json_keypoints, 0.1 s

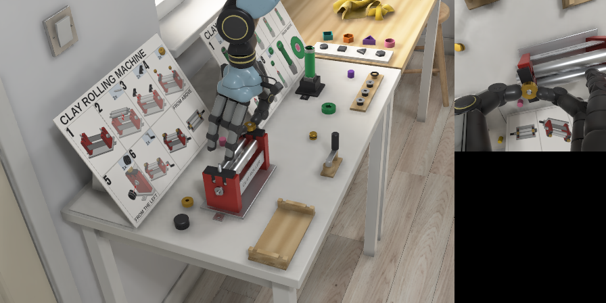R 748 -258 117, 0 0 -100, 67 74 0, 20, tips 0 -25 157, 30 100 174, 0 19 159, -30 94 176. Base. Camera 706 915 917, 7 -80 -59, -100 -1 -9
{"arm": {"points": [747.9, -257.8, 237.4, 734.2, -273.2, 117.5, 761.4, -243.3, 117.4], "thumb": [0.0, -24.9, 157.4], "index": [30.3, 100.1, 174.4], "middle": [0.0, 18.9, 158.7], "ring": [-30.3, 94.3, 176.0]}, "base": [0.0, 0.0, 0.000]}

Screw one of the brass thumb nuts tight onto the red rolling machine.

{"arm": {"points": [743.3, -254.6, 237.8, 731.4, -259.4, 117.8, 754.6, -250.3, 117.7], "thumb": [0.0, -12.5, 151.8], "index": [30.3, 98.1, 174.4], "middle": [0.0, 1.2, 149.5], "ring": [-30.3, 94.1, 175.9]}}
